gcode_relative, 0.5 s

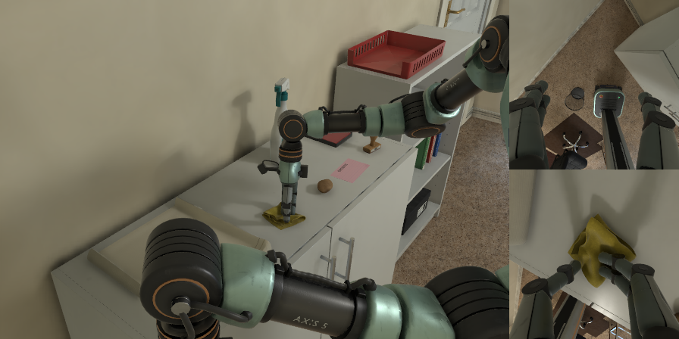R 438 -448 23, 5 21 -98, -23 -95 -22, 25, tips 0 -28 146, 12 14 146, -12 14 146. L 656 236 247, 0 0 -100, 0 -100 0, 126, tips 0 75 145, 12 -74 147, -12 -74 147. Camera 624 555 778, -8 -85 -52, -99 10 0

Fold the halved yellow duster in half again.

T1 G91 G1 X-0.1 Y0.6 Z-0.4 A-6.2 B1.1 C0.0 S25.0
T2 G91 G1 X0.2 Y0.2 Z-0.2
